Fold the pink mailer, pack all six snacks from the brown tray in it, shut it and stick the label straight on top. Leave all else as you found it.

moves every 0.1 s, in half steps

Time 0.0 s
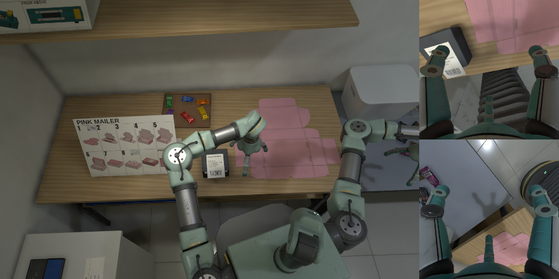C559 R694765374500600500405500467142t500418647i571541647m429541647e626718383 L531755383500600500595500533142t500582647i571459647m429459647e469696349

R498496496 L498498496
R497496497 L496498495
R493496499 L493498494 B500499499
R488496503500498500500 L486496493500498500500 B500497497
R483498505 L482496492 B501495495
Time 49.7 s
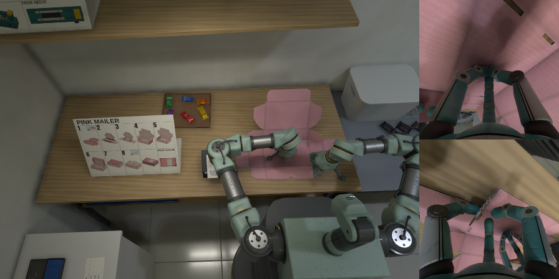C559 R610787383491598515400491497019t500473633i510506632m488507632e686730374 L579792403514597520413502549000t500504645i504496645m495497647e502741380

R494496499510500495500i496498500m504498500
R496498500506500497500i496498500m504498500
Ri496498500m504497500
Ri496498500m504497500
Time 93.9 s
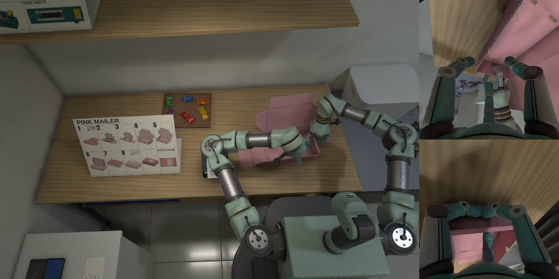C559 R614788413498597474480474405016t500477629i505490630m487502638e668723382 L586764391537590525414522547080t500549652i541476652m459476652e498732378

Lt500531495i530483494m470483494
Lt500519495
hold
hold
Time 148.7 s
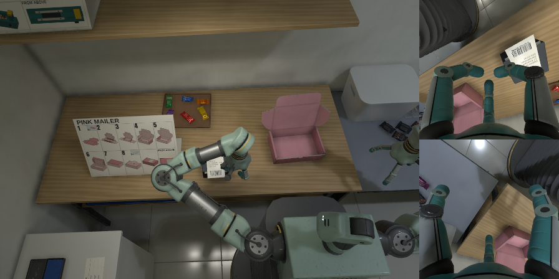C559 R671757372499600500400499492142t500418647i571541647m429541647e722721329 L518756367499600500400499495020t500518632i516490633m484491633e456718344

B505536532
B506548542
B506557550
B506562555
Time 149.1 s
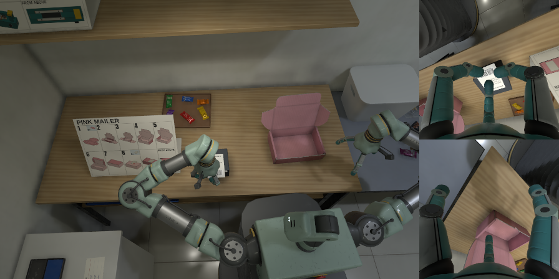C559 R636757384500600500402500479142t500418647i571541647m429541647e697720347 L485757359500600500402500482020t500518632i516490633m484491633e431719329

B507563556
B507561554
B506555549
B505546541
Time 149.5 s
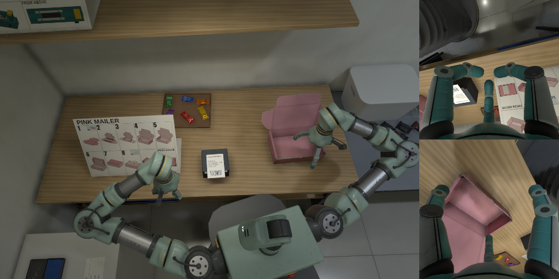C559 R595757392500600500407500465142t500418647i571541647m429541647e661721364 L450757344500600500405500468020t500518632i516490633m484491633e400718307

B504534531
B502520519
B502509509
B506509509
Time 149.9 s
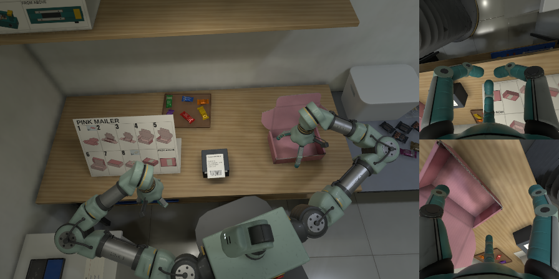C559 R583757393500600501408500460142t500418647i571541647m429541647e646721369 L440756338500600500407500463020t500518632i516490633m484491633e389718297

B514518519
B522531532
B528541543
B532549550
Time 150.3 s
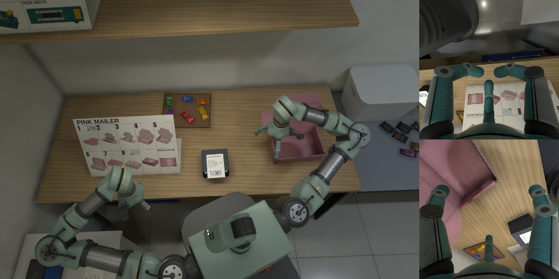C559 R555757402500600500413500451142t500418647i571541647m429541647e624720383 L419757333500600500411500454020t500518632i516490633m484491633e375719287

B534553554
B535553554
B533550552
B530545547
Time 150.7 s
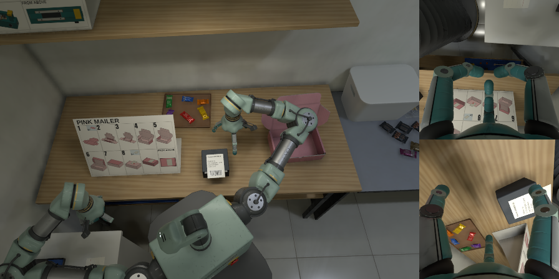C559 R510757409500600500422500438142t500418647i571541647m429541647e582721400 L387757320500600500419500441020t500518632i516490633m484491633e350718268

B525538539
B519528529
B511516517
hold
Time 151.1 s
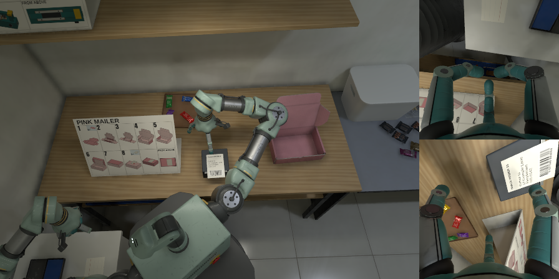C559 R488757409500600500426501432142t500418647i571541647m429541647e557721408 L371757311501600500424500435020t500518632i516490633m484491633e338718255

R512500502
hold
hold
hold
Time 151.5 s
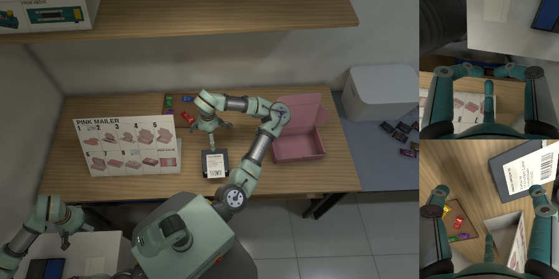C559 R491757410499600500426500432142t500418647i571541647m429541647e557721408 L373756312500600500424500435020t500518632i516490633m484491633e338718255

hold
hold
hold
hold
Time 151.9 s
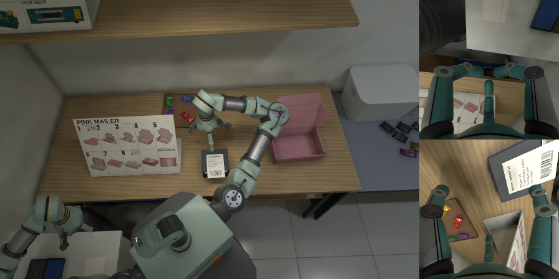C559 R490757409500600500426500432142t500418647i571541647m429541647e557721408 L373756312500600500424500435020t500518632i516490633m484491633e338718255

hold
hold
E499499
E490499
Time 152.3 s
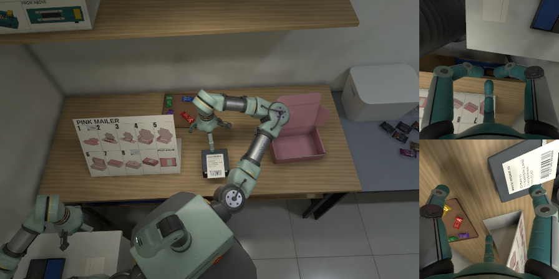C559 R490757410500600500426500432142t500418647i571541647m429541647e557721408 L373756312500600500424500435020t500518632i516490633m484491633e338718255

E473499
E448500
E422499
E396499
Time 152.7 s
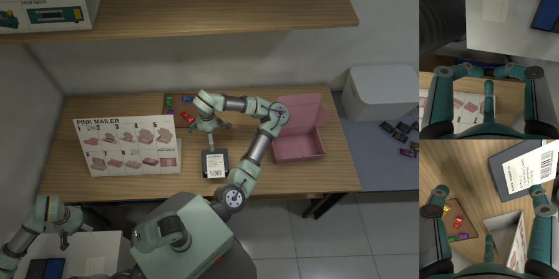C559 R490757410500600500426500432142t500418647i571541647m429541647e557721408 L373756312500600500424500435020t500518632i516490633m484491633e338718255

E373498
E353498
E337498
E326498
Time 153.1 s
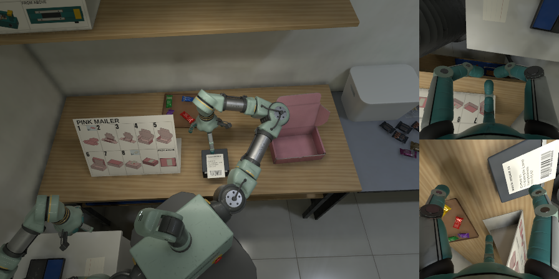C559 R490757410500600500426500432142t500418647i571541647m429541647e557721408 L373756312500600500424500435020t500518632i516490633m484491633e338718255

E320498
E319498
E323498
E332498
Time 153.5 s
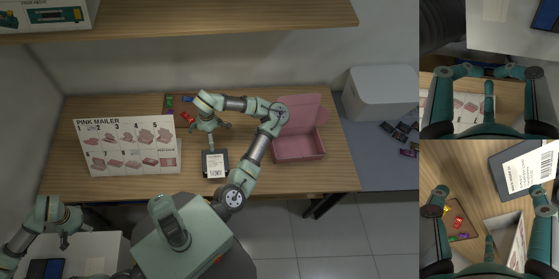C559 R490757410500600500426500432142t500418647i571541647m429541647e557721408 L373756312500600500424500435020t500518632i516490633m484491633e338718255

E346498
E364498
E385498
E410499
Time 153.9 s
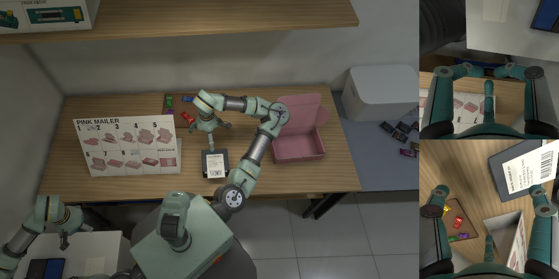C559 R490757410500600500426500432142t500418647i571541647m429541647e557721408 L373756312500600500424500435020t500518632i516490633m484491633e338718255

E438499
hold
hold
hold
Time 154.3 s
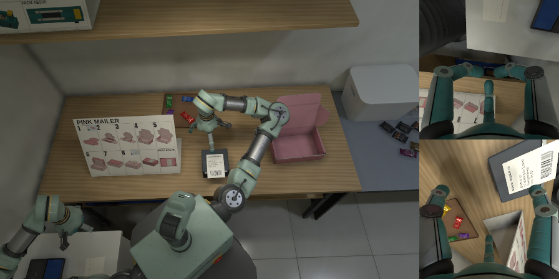C559 R490757410500600500426500432142t500418647i571541647m429541647e557721408 L373756312500600500424500435020t500518632i516490633m484491633e338718255

hold
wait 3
R477512534t500507500i495497500m505497500
R454528573500498500500t500513500i490494500m511494500
R433542607t500512500i490495500
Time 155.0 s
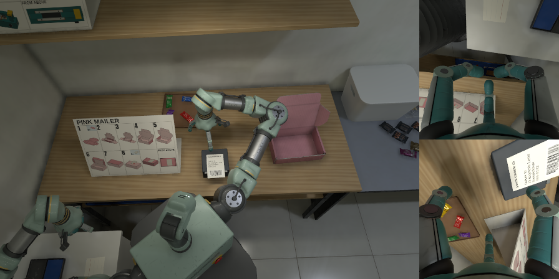C559 R487759414500600500426500432135t500425647i566538647m435538647e554721409 L373756312500600500424500435020t500518632i516490633m484491633e338718255

R426544619t500509499i491495499m509495499
R427544621502498499500t500506500i491495500m509495500
R426544619t500504500i491494500m510494500
R427546615503498501500t500505500i490494500m510494500
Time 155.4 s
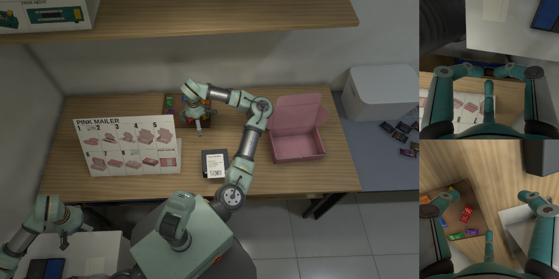C559 R475767434500600499427500431110t500435647i554531647m447531647e541722415 L373756312500600500424500435020t500518632i516490633m484491633e338718255

R428546611503498501500t500506500i490494500m510494500
R434544604t500508500i490495500m510494500
R442536591503498501500t500508500i491495500m509495500
R462522560t500508500i496498500m504498500
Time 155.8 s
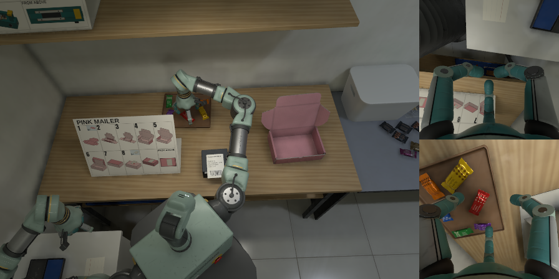C559 R463774452500600499428499431086t500444647i542524647m458524647e525724420 L373756312500600500424500435020t500518632i516490633m484491633e338718255

R480510529t500508500i496498500m503498500
R494500508t500509500
Rt500502500i494496499m506496499
Rt500511498i482489495m518489495
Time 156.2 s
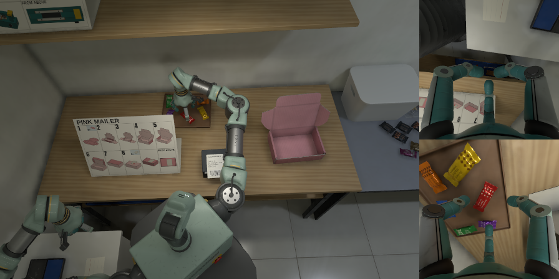C559 R461776456500600500428500430074t500453647i538522647m462522647e521725420 L373756312500600500424500435020t500518632i516490633m484491633e338718255

Rt500504499i496497499m504498499
Rt500501500i505503501m495503501
hold
R500496500
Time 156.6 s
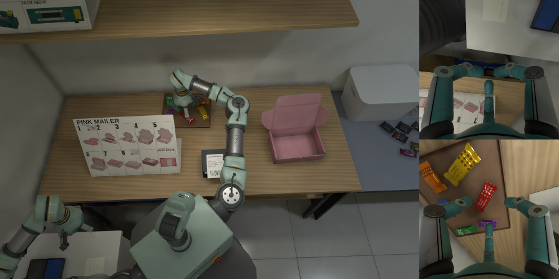C559 R461776456500600500428500430068t500456646i536520646m464520646e521725420 L373756312500600500424500435020t500518632i516490633m484491633e338718255

hold
Rm499501500
hold
hold
R490538509500496500500t500502500i497498500m503498500
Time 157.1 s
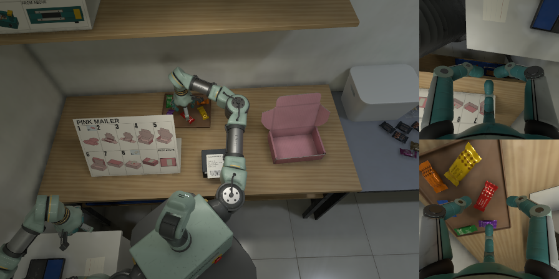C559 R460776457500600500428500430072t500456646i538522647m462522646e521724420 L373756312500600500424500435020t500518632i516490633m484491633e338718255

R481574520499494498500t500510499i488493498m512493498
R479592521499494498500t500503500i496498500m504498500
R488578514i502501500m498501500
R495546506m495503501
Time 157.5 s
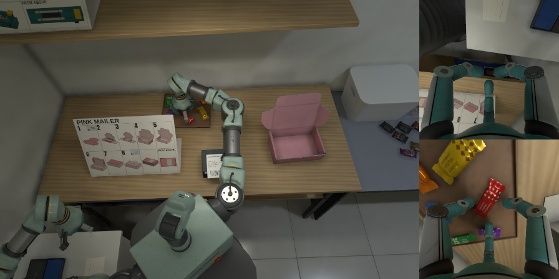C559 R458789460501600499430500428061t500460646i532519646m467519646e516731421 L373756312500600500424500435020t500518632i516490633m484491633e338718255

R502520499
hold
hold
R499498498
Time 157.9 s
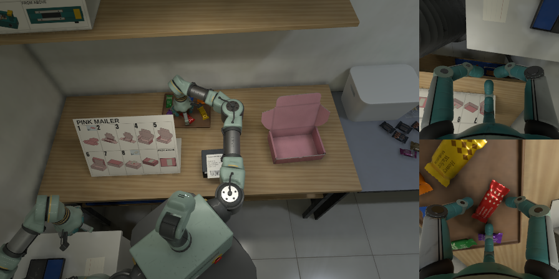C559 R458791460500600500430500428066t500459646i536520646m465520646e517733421 L373756312500600500424500435020t500518632i516490633m484491633e338718255

hold
hold
Rt500504500i497498500m503498500
Rt500511500i490494500m510494500
Rt500511500m510494500
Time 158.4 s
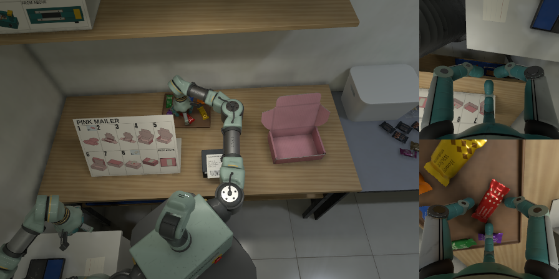C559 R457792460500600500430500428058t500464646i533519646m468519646e517733421 L373756312500600500424500435020t500518632i516490633m484491633e338718255

Rt500511500i490494500m510494500
Rt500511500i490495500m510494500
Rt500512500i490494500m510494500
Rt500513500i489494500m511494500
